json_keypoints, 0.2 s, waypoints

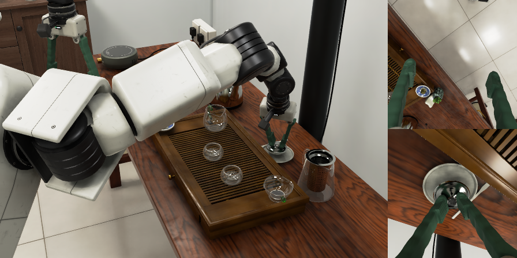R 771 -519 49, 26 0 -97, 0 100 0, 16. L 431 -45 336, 0 0 -100, 0 100 0, 124. Camera -418 -768 830, 78 35 -52, 40 -91 -1
{"right": {"points": [739.4, -518.2, 165.1, 770.5, -536.5, 49.2, 770.5, -500.9, 49.1]}, "left": {"points": [430.9, -45.0, 456.4, 431.0, 26.8, 336.3, 431.5, -117.2, 336.5]}}

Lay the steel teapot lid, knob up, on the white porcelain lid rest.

{"right": {"points": [738.8, -518.3, 151.9, 770.4, -533.6, 36.2, 770.5, -503.8, 36.1]}, "left": {"points": [430.6, -44.7, 456.6, 430.7, 27.1, 336.5, 431.1, -116.9, 336.7]}}
